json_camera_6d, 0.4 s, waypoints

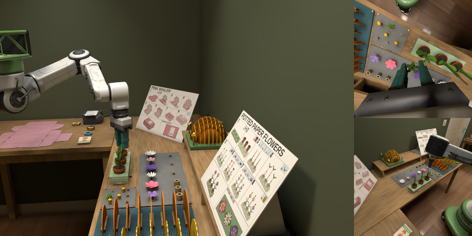R -227 110 1324, 2 96 29, -66 -21 72, 30. Base. Camera 1445, -1 -96 -29
{"arm": {"position": [-0.227, 0.110, 1.324], "rotation": [-0.747, 0.202, -0.633, -0.665, -0.205, 0.718], "gripper": 0.030}, "base": [0.000, 0.000, 0.000]}

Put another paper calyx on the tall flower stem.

{"arm": {"position": [-0.255, 0.021, 1.421], "rotation": [-0.747, 0.201, -0.634, -0.665, -0.208, 0.717], "gripper": 0.029}, "base": [0.000, 0.000, 0.000]}
